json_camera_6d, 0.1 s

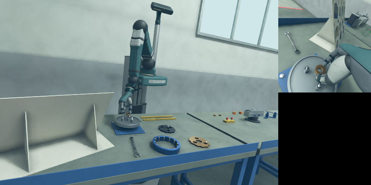R -77 130 931, 17 99 -1, -73 12 -68, 16, tips 15 24 124, 15 66 125, 6 45 62. Base. Camera 404, 10 -98 -18
{"arm": {"position": [-0.077, 0.130, 0.931], "rotation": [0.665, -0.120, -0.737, -0.727, 0.119, -0.676], "gripper": 0.016, "thumb": [0.015, 0.024, 0.124], "index": [0.015, 0.066, 0.125], "middle": [0.006, 0.045, 0.062]}, "base": [0.000, 0.000, 0.000]}

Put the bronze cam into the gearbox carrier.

{"arm": {"position": [-0.092, 0.116, 0.940], "rotation": [0.619, -0.125, -0.775, -0.768, 0.111, -0.631], "gripper": 0.001, "thumb": [0.016, 0.034, 0.122], "index": [0.017, 0.056, 0.123], "middle": [0.007, 0.045, 0.062]}, "base": [0.000, 0.000, 0.000]}
